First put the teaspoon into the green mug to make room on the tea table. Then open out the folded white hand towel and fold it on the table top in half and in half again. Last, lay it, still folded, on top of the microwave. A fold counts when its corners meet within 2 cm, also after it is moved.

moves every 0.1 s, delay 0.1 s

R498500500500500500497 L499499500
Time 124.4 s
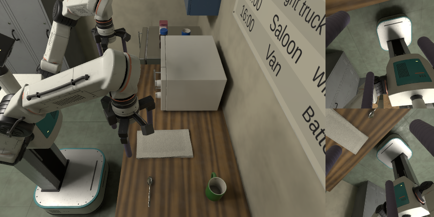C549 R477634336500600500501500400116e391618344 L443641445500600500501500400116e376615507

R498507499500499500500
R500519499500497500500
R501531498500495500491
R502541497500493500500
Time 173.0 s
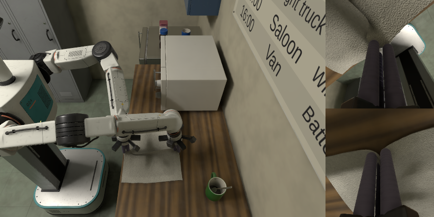C549 R521737383516599500551491414009e424641348 L453737382493600500452496413009e425651472

hold
hold
L500506501
L502514501
L502516501
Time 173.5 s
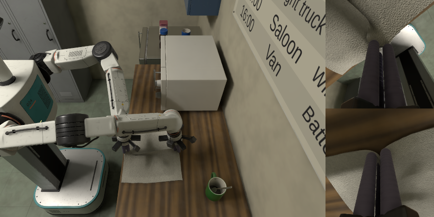C549 R521737383516599500551491414009e424641348 L453739382493600500452496413009e426652472

L501514501500500500524
L497507501
L494501501
hold
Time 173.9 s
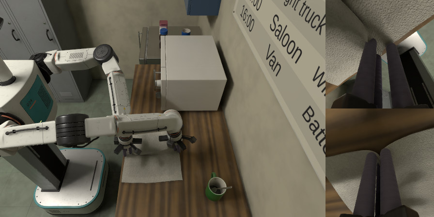C549 R521737383516599500551491414009e424641348 L453744382493600500451496413033e426654471

hold
L499502501
L499504501e502510499
L499503501e502509498
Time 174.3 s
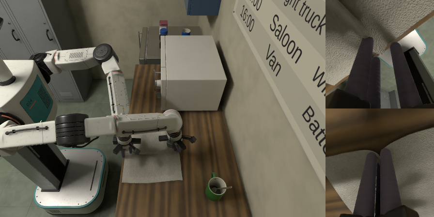C549 R521737383516599500551491414009e424641348 L453745382493600500451496413033e426655472

L499503501500500500490
L500503501
L501503501501500500490
L502503501500500500490
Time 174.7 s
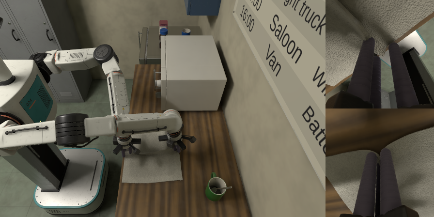C549 R521737383516599500551491414009e424641348 L453745382493600500452497413023e426655471

L502503501500500500490
L501503501500500501493
L500503501500500501493
L500502502500500500495
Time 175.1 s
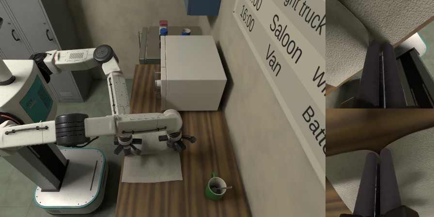C549 R521737383516599500551491414009e424641348 L454745382493600500452496413009e426655471

L500503502500500500495
L499503502501500500495
L499501501
L498493501
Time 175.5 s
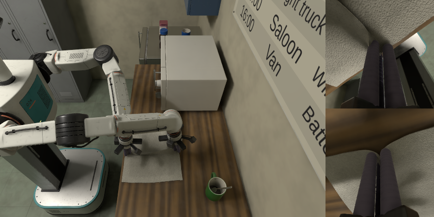C549 R521737383516599500551491414009e424641348 L454745382493600500452497413009e426655471

L497484501
L497480501e499495503
L497481501e499496503
L497489501e499497500
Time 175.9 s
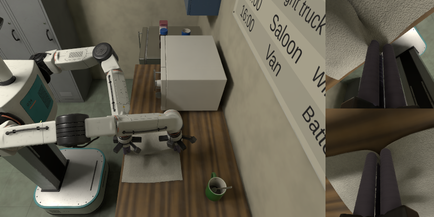C549 R521737383516599500551491414009e424641348 L453738382493600500452497413009e426651472

hold
hold
hold
hold
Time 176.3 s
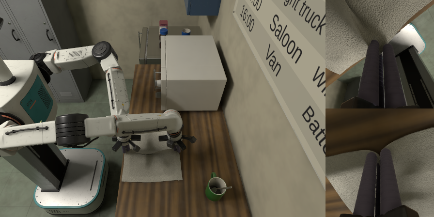C549 R521737383516599500551491414009e424641348 L453737382493600501452497413009e425651472

R499488510504500499500 L499488511502500500500
R499475521508501499500 L499476521504500500500
R498465529511501498500 L499467529506501500500e494478514
R498462535513500498500 L498462536507501500500e493476515
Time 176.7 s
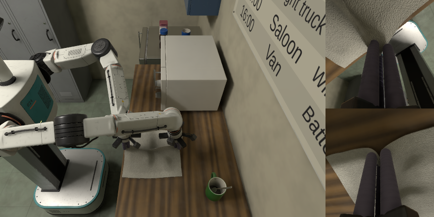C549 R522730389517598508550498413009e422637346 L453730388493600504451500413009e424643476

R499461539514500498500 L499461540508500500500e491474517
R499463542514500498500 L499464543509500500500e490475517
R499468544514500499500 L499469545509500501500e489478518
R499471547514500500500 L499472548509500501500e488480520
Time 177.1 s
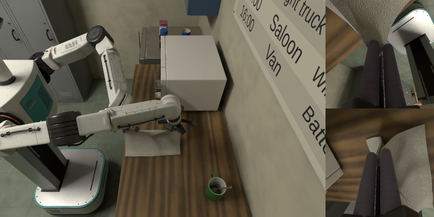C549 R521713406520594527550514415009e421635346 L453714405494599516451511413009e418631486

R498475550514500500500 L499475550509500501500e488482522
R498478548513500499500 L499479549508500500500e488484522
R498483539510500499500 L499483540507500500500e490488517
R498488524507500499500 L498489526505500501500
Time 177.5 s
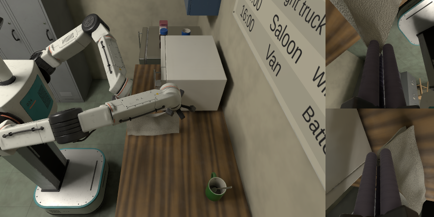C549 R521703427520587545550531419009e423637351 L453704426494596527451520415009e413624496

R499498501 L499499502
R499508480500500500500 L499508481500500500500
R499516465 L500515466498500500500e512513475
R499520459498500500500 L499520460497500500500e515519472
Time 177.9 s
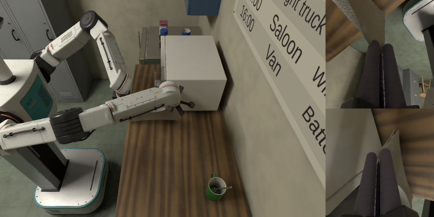C549 R521704426521585548550533420009e422638345 L453705425493595529451522416009e414625491

R499524459497500500500 L499523459497500499500e515521470
R498524461496500500500 L499524461497500499500e513521471
R498525462496500500500 L499525462496500499500e511521471
R499525463497500500500 L499526462496500499500e510523471
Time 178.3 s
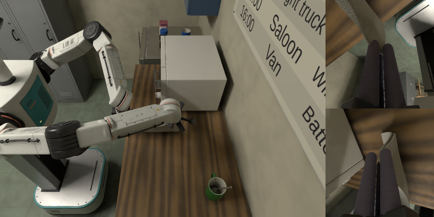C549 R521715407521587544550530419009e421640334 L453716407492596525451519415009e420633477

R498527463497500500500 L499527462496500499500e509525471
R499528464496500500500 L499528463496500500500e507526471
R499529465 L499529464496501500500e506527471
R499528466497500500500 L500529466496501499500e504527472
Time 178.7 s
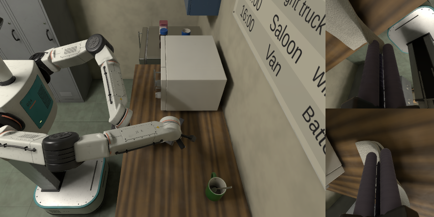C549 R522728391520589540550526417009e421645327 L453728390492597521451514414009e423643464

R499526466497500500500 L500526466496500499500e502526472
R498523468497500500500 L499523467497500499500e500526471
R499517469497500500500 L499518468497500499500e498524471
R498514471497500500500 L499514471497500499500
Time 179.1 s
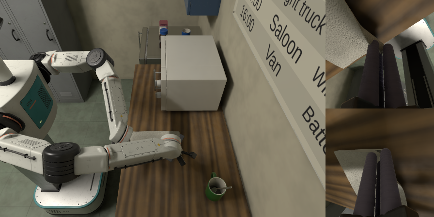C549 R522740375520591537550523416009e420650321 L453740374492598517451511414009e422653451

R499508476497500500500 L499508476497500499500
R499503482498500500529 L499504481497500499529
R498500491 L499501490
hold
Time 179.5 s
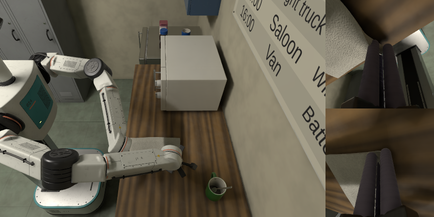C549 R522743365520592534550521416010e419651318 L453744364493599514451509413019e421657444

R499499501
hold
hold
hold
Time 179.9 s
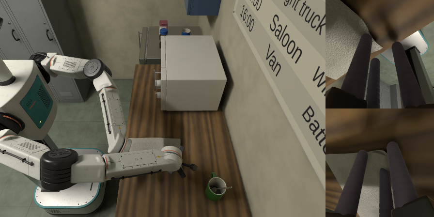C549 R522743365520592534550521416037e419651318 L453744364493599513451508413038e421657444

hold
hold
R498488498499501500500 L500485501499501500500
R497474494498501501500 L501471501498503500507e500489505
R494461489497502502500 L507463504496506499500e502489512
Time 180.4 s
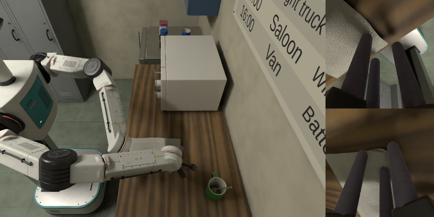C549 R522738364520592533549520415038e418648318 L454738363493599512449507414038e421653445

R489460483496503503500 L516465508494509498520e504492517
R482468473495503504500 L527478513492512498500e507501521
R476480463494503504500 L534493515491514498513e509513523
R473487459495503505500 L536500514490515498500e509518522
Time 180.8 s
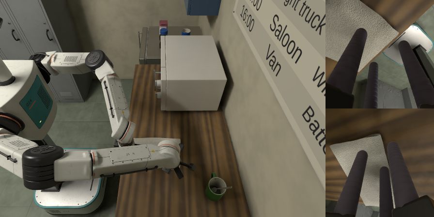C549 R515724352517595526544516412038e411637312 L465728368498600501435500424071e423652455

R469488459495504505503 L536501514490515497513e508519521
R464488463494504504500 L536501515490514497500e507521518
R459488469494503504505 L535500516491514497508e505521514
R456489475495503505500 L529500514492512497500e504518509
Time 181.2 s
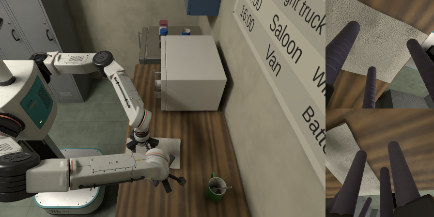C549 R500719335513598517538511408043e399628302 L482729374500599487419492442092e426660465

R453491480495503505504 L522500510493509498500
R450492485496503504500 L511500505496505499500
R449492489496502504504 L502499502
R448492491496502504500e469485489
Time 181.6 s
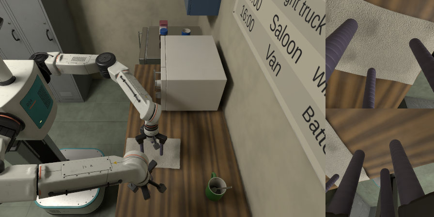C549 R479716327508599511534508406051e384621293 L488729377500598481414490450092e427664467

R448493492496503504503
R448493492496503504500
R449492492496502504504
R449492491496502504500
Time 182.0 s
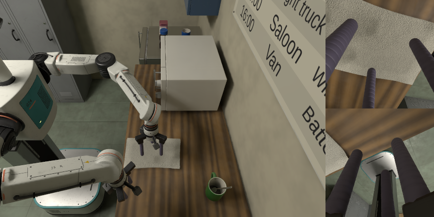C549 R457713323505600505530504405058e367616287 L488729377500598481414490450092e427664467

R452493492496502504500
R467495495497502503500
R482497498
R489499500499500502500e498507494
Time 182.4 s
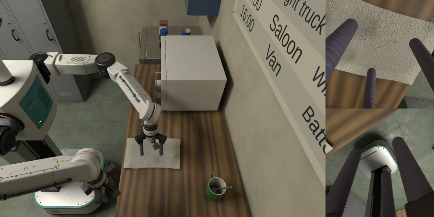C549 R442711320502600502527501404058e355614284 L488729377500598481414490450092e427664467

R489499500e498527481
R490497498499500501500e497541473
R494497498499501500500e500529483
R497499500
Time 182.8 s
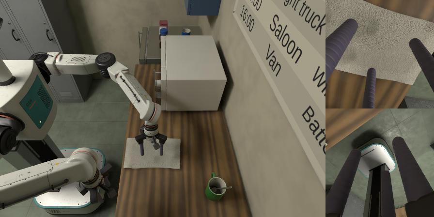C549 R439711319500600501527501404058e352627275 L488729377500598481414490450092e427664467

hold
hold
hold
R499499500
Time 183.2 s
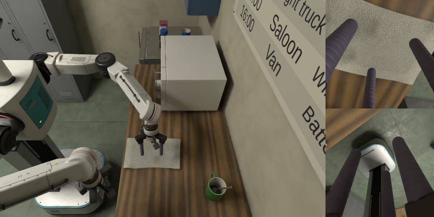C549 R439711320500600500527500404058e353627275 L488729377500598481414490450092e427664467

hold
L498498500
hold
hold
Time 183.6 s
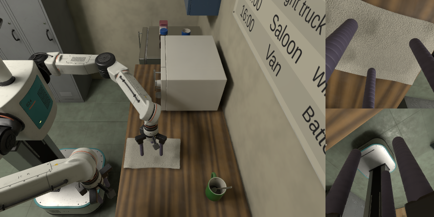C549 R439711319500600500527500404058e353627275 L488729377500598481414490450092e427663467

hold
L500508501500501500500
L501517500500502500500
L501520499
L500519500500501499500
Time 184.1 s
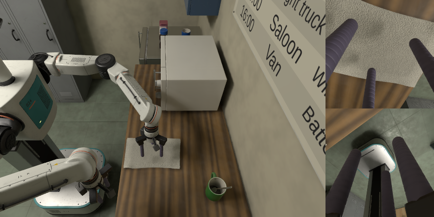C549 R439711319500600500527500404058e353627275 L488734376499598481413490451092e427667465

L499517501e500513497
L499514501e500513497
L499512501499500500500
L499510501499500500491
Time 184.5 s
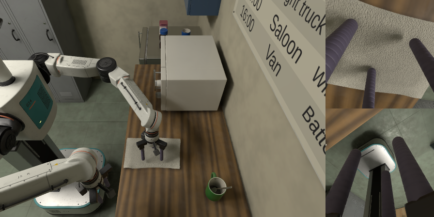C549 R439711319500600500527500404058e353627275 L489742376500598481413491452092e427671465

L499506503500500500500
L499504504500500500490
L499504503500500500490
L499504504500500500490
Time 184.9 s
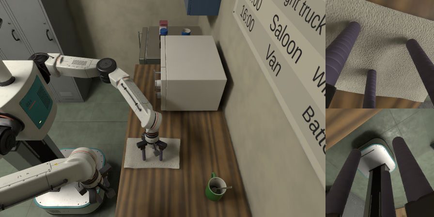C549 R439711319500600500527500404058e353627275 L489743377500598481413491452078e427671466

L499504504500500500490
L499503504500500500490
L499503504499500500490
L499504504499500500490
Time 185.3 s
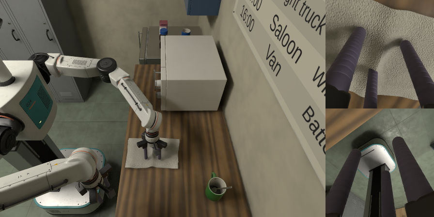C549 R439711319500600500527500404058e353627275 L489743378500598481413491452059e427671467

L498504504500500500490
L498504504500500500490
L499504504500500500490
L499504505500500500490
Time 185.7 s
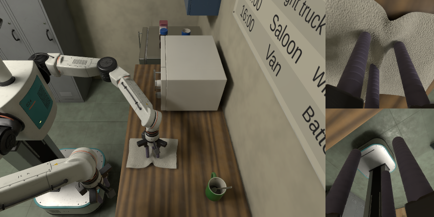C549 R439711319500600500527500404058e353627275 L489743379500598481413491452040e427671468

L499504505500500500490
L499504504500500500490
L498504504500500501490
L498504504500500501490
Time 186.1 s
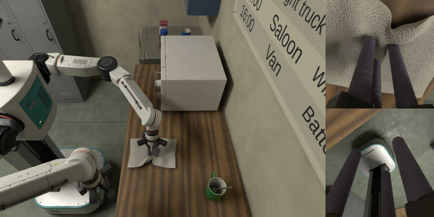C549 R439711319500600500527500404058e353627275 L489744380500598481413491452024e427671469

L499504504500500500490
L499504504501500500490
L499505504501500500491
L499503503501500500491
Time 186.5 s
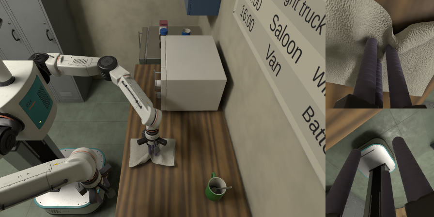C549 R439711319500600500527500404058e353627275 L489743381500598481413490452017e427671470

L499495503501500500491
L499487502500500500492e500497499
L499482502500500500493e500497499
L499481502500500500493
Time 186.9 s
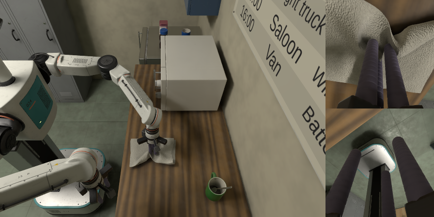C549 R439711319500600500527500404058e353627275 L489740381500598481413490452013e427669471

L498488501500500500494
hold
hold
hold
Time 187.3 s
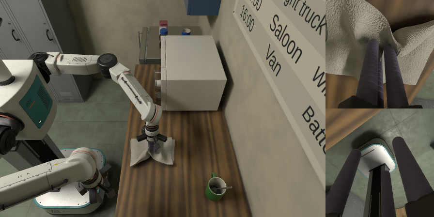C549 R439711319500600500527500404058e353627275 L488736381500598481413490452013e427668471

hold
L499498501
hold
hold
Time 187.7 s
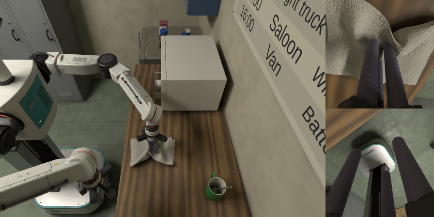C549 R439711319500600500527500404058e353627275 L489736381500598481413490452013e427668471

hold
hold
hold
L499499502
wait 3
L501491501500500498500
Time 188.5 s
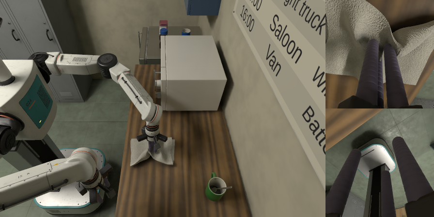C549 R439711319500600500527500404058e353627275 L489736381499598481413490452013e427668471

L503483501500500497500
L504476501500500496500
L504474500500500495500
L504477500500500496500e499492497
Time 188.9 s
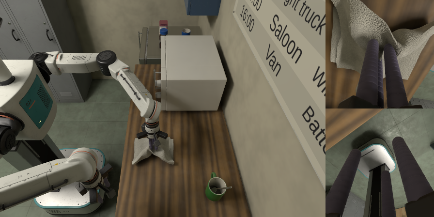C549 R439711319500600500527500404058e353627275 L491727381505598481412495452013e427661472

L502484501500500497500e500497497
L501492501
L500496501
hold
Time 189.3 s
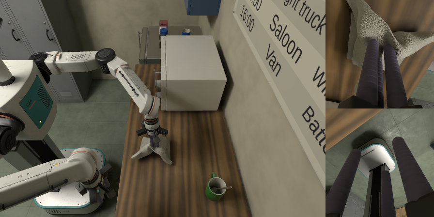C549 R439711319500600500527500404058e353627275 L492723381508598481412498452013e427660472

hold
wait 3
L497509501500500501500
L496519501500500502500
L495525501499500502500
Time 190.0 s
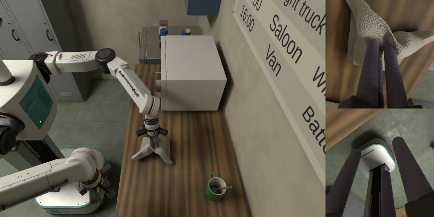C549 R439711319500600500527500404058e353627275 L491726381506598481412497452013e427662471

L495525501499499502500e501517498
L494525501500499503500e501520494
L494525500500500503500
L495523501500500502500
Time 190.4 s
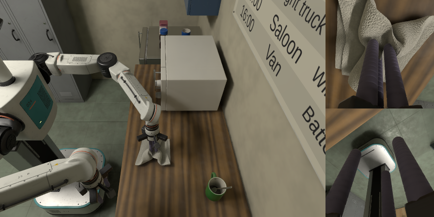C549 R439711319500600500527500404058e353627275 L490738381502598481413492452013e427669471

L496519501500500502513
L497513499
L497509497500500501526
L499507497
